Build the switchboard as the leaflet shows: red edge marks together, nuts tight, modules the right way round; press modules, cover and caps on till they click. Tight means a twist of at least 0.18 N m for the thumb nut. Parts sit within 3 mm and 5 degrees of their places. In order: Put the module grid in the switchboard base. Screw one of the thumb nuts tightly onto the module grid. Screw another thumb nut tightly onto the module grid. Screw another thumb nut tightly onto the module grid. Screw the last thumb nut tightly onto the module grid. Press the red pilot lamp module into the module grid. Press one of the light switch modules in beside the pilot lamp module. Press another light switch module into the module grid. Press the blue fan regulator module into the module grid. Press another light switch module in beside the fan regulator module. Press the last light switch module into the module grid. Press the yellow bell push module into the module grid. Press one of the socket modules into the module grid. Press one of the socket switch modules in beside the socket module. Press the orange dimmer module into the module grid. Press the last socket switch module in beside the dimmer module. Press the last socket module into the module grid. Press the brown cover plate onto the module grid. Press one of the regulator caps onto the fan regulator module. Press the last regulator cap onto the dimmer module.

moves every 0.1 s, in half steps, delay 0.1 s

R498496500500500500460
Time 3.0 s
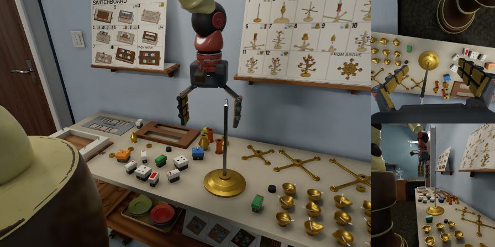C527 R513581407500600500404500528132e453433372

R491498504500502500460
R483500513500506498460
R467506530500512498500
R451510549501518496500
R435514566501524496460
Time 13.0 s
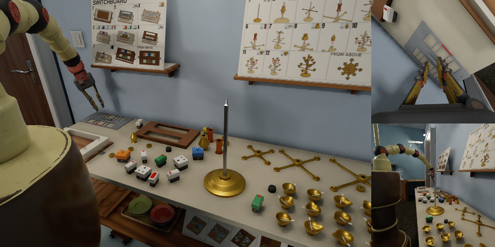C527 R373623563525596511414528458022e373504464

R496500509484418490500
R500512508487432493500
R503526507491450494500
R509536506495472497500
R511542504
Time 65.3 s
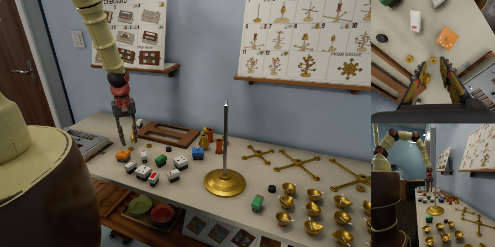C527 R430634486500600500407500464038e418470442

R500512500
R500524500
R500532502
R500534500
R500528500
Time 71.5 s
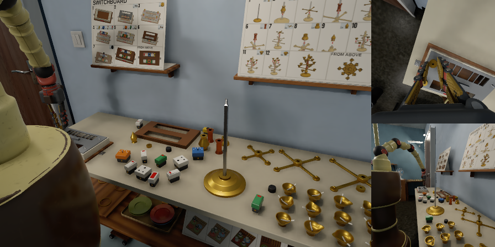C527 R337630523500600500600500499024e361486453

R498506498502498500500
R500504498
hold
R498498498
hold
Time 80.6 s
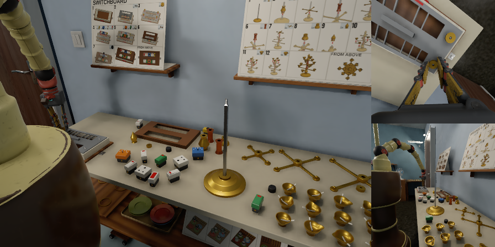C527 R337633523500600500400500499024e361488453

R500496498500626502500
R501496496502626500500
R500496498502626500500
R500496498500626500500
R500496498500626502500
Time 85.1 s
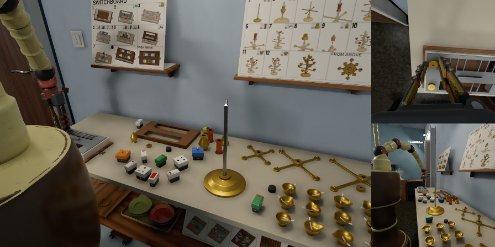C527 R337633523500600500599500486034e361488453

R500496498500470500500
hold
hold
hold
hold
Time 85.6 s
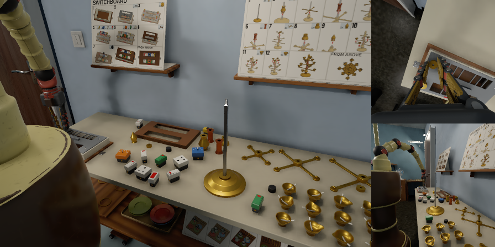C527 R337634523500600500600500499024e361488453

hold
R501494496500508500500
R500496498500548500500
R500496498500594500500
R501496496500620500500
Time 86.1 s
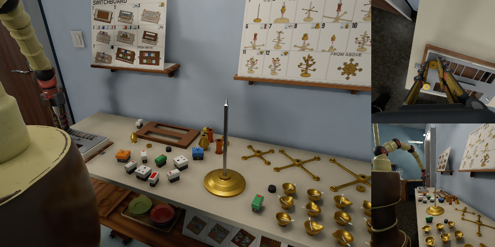C527 R337634523500600500597500477024e361488453

R501496496500626500500
R501494496500626500500
R501494496500626500500
R501496496500626500500
R501496496502628500500
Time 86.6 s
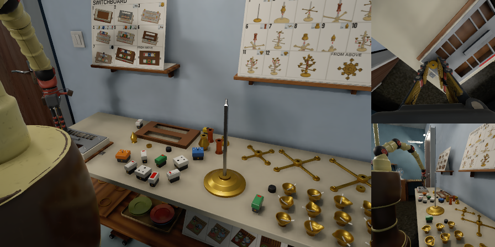C527 R337634523501600500523500403024e361488453

R501496496502628500500
R499496496502628502500
R499496496500626502500
R499496496500626502500
R499496496500626500500
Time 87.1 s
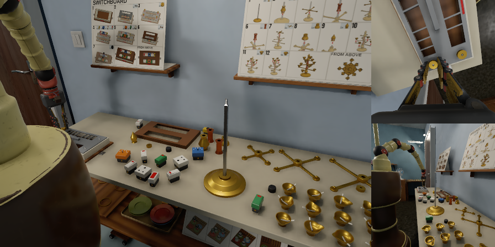C527 R337634523501600500416500446024e361488453

R499494496500628502500
R499494496500628502500
R498494498500628500500
R498494498502626500500
R498494498502626500500
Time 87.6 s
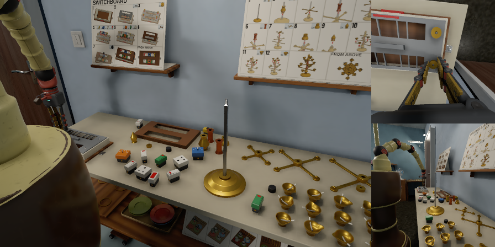C527 R337634523501600499410501543024e361488453

R498494498502626502500
R498496498502628502500
R500496498502628502500
R500496498502626500500
R500496498500626500500
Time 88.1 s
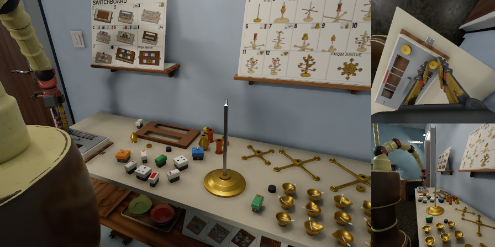C527 R337634523500600500510500599024e361488453

R500496498500616500500
R500496498502574500500
R500496498502530500500
hold
hold
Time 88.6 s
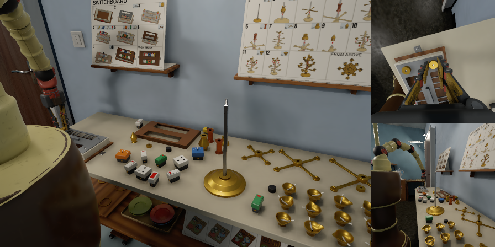C527 R337634523500600500561500579024e361488453

R500496498500500500514
R500496498500500500510
hold
hold
hold
hold
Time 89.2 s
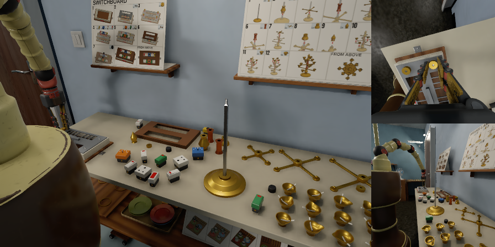C527 R337634523500600500561500579028e361488453

hold
hold
R503494496500492500500
R501496496500450500500
R500496498500406500500
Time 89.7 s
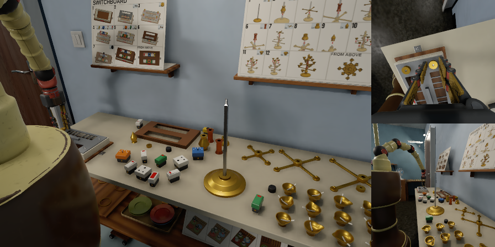C527 R337634523500600500557500582034e361488453

R500496498500382500500
R502496498500376502500
R503496496500374502500
R503496496500374500500
R502494498500374500500
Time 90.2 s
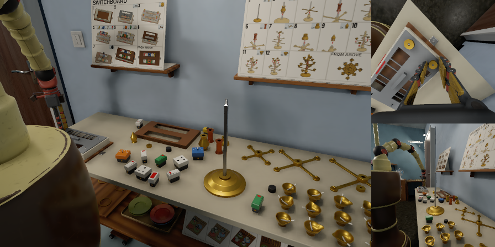C527 R337634523500600500447500585034e361488453

R500496498500374500500
R500496498500374500500
R501496496500374500500
R502494498500374500500
R502496498500374500500
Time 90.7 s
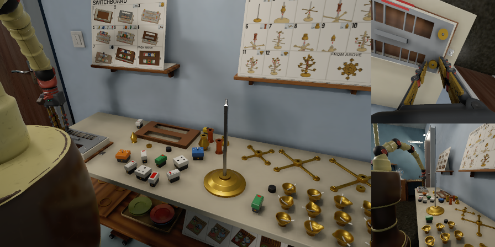C527 R337634523500600500400500500034e361488453

R502496498500374500500
R501496496500374500500
R500496498500374500500
R500496498500374500500
R500498498500374500500
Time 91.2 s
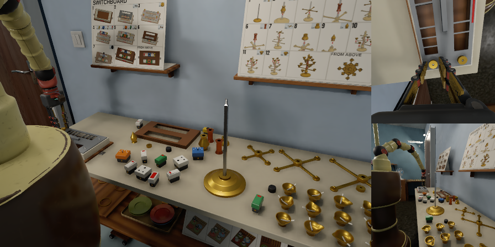C527 R337634523501600500467500406034e361488453

R503496496500374500500
R503496496500374500500
R501496496500374500500
R501496496500374502500
R500496498500376502500
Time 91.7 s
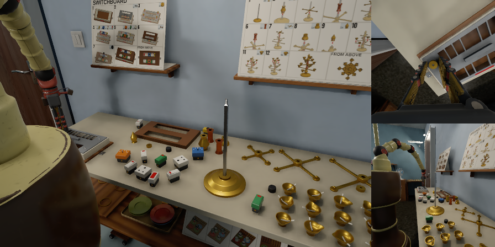C527 R337634523501600500562500422034e361488453

R500494498500376500500
R501496496502384500481
R501496496502426500500
R503496496500470500500
hold
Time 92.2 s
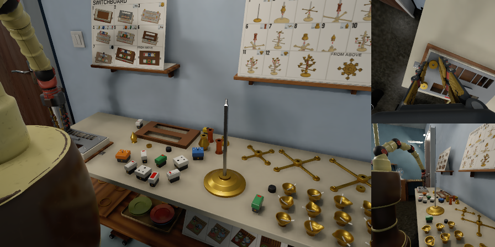C527 R337634523500600500600500498034e361488453

hold
hold
hold
hold
R500496498500508500500
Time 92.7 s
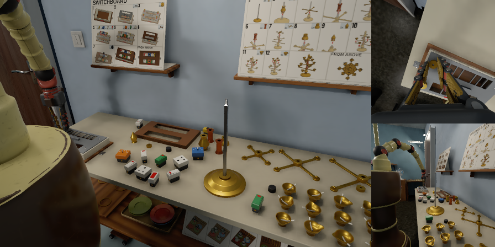C527 R337634523500600500600500499024e361488453

R500496498500550500500
R500496498500594500500
R500496498502618500500
R500496498502624500500
R500496498500626500500
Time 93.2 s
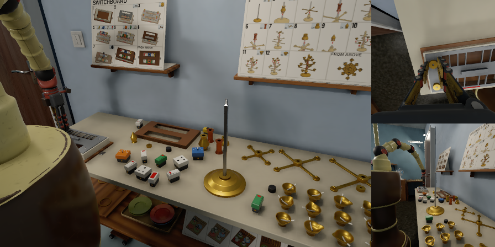C527 R337634523500600501571500430024e361488453

R500498498500626500500
R500498498500626500500
R501498496500626500500
R501498496500626502500
R501498496502626502500
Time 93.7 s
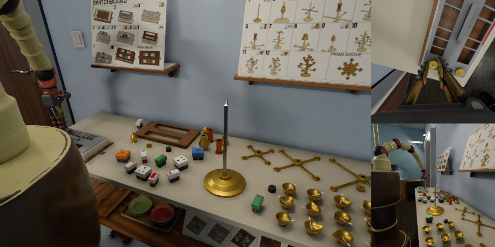C527 R337634523501600500478500402024e361489453

R501496496502626500500
R500496498500626500500
R500496498500626500500
R500496498500626502500
R498496498502626502500
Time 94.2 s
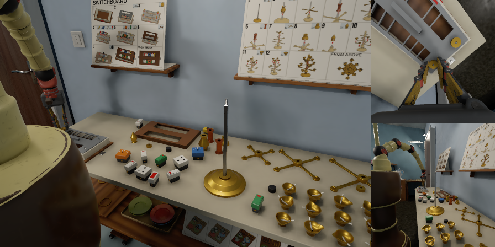C527 R337634523501600500401500488024e361488453

R498496498502626500500
R498496498502626500500
R498496498500626502500
R498496498500626502500
R498496498502626500500
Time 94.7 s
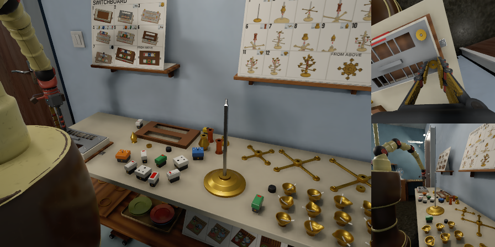C527 R337634523500600499437501577024e361488453

R498496498502626500500
R498496500502626500500
R498496500502626502500
R498496500502616502500
R498496500502574500500
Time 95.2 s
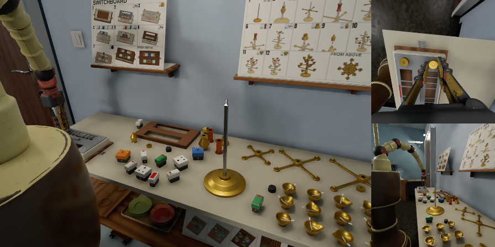C527 R337634523500600500550500587024e361489453

R498496500500530500500
hold
Re496504509
hold
hold
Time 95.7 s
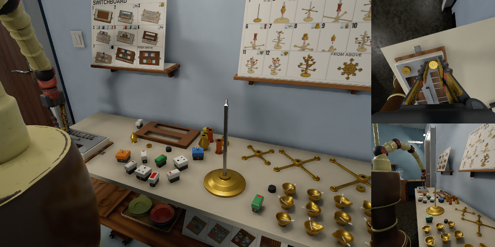C527 R337634523501600500561500579024e360488454

R500496498502500502514
R500496498502500502510
hold
hold
hold
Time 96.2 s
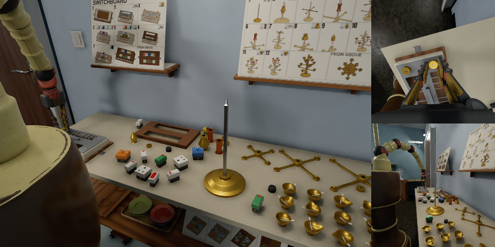C527 R337634523500600500562500579025e361488454

R500496498500498500500
hold
hold
R500496498500492500500
R500496498500452500500
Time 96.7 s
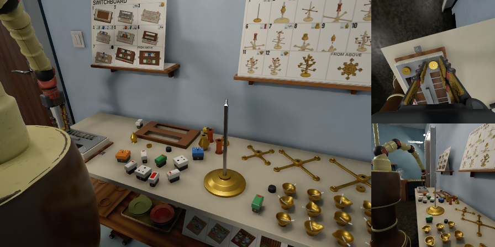C527 R337634523500600500561500579034e361488454

R500496498500406500500
R502494498500382500500
R503494496500376500500
R503494496500374500500
R503496496500374500500
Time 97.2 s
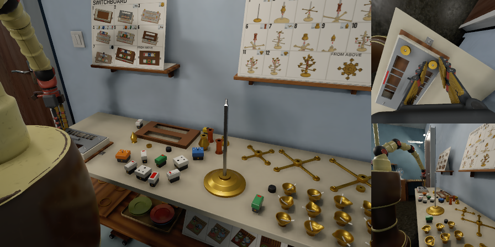C527 R337634523500600500467500594034e361488453

R503496496500374502500
R501498496500374502500
R500496498500374500500
R500496498500374500500
R502496498500374500500
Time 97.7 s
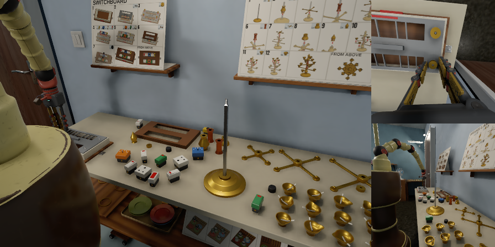C527 R337634523500600500403500522034e361488454

R503496496500374500500
R503496496502374500500
R500494498500374500500
R500496498500374500500
R500496498500374500500
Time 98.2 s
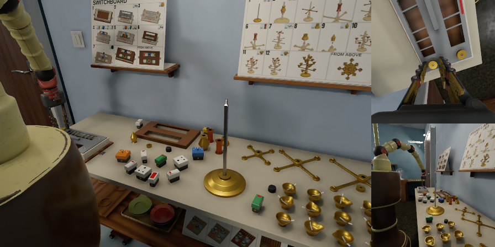C527 R337634523500600500438500422034e361488454

R503496496500374500500
R503496496500374500500
R500496498502374500500
R500496498502374500500
R500494498500374500500
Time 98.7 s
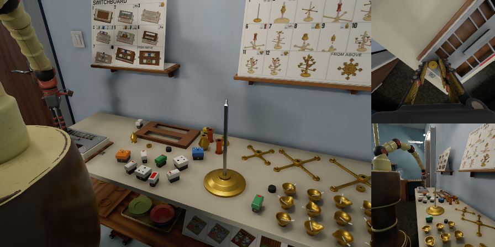C527 R337634523500600500553500415034e361488453

R501496496500384500481
R500498498500426500500
R501496496500470500500
hold
hold
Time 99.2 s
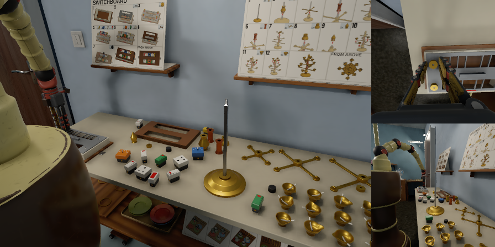C527 R337634523500600500590500457033e361488453

hold
hold
hold
R500496498500508500500
R500496498500550500500
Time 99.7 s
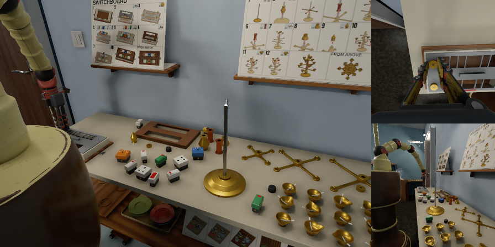C527 R337634523500600500590500456024e361488453

R500496498500594500500
R500496498500618500500
R500496498500624500500
R502496498500626500500
R502496498500626500500
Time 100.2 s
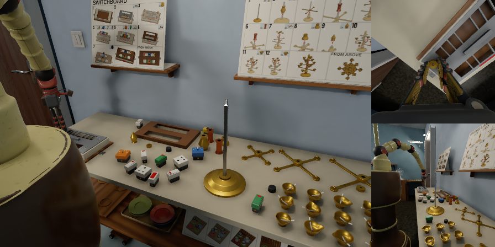C527 R337634523500600500523500403024e361488453

R501496496500626500500
R501496496500626500500
R501496496500626500500
R501496496500626500500
R501496496500628500500
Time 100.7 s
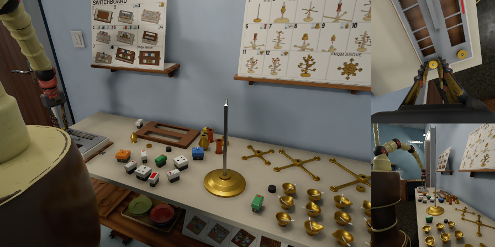C527 R337634523500600500423500437024e361488454

R501496496500628500500
R501496496500626500500
R501496496500626500500
R499496496500626500500
R499496496500626500500
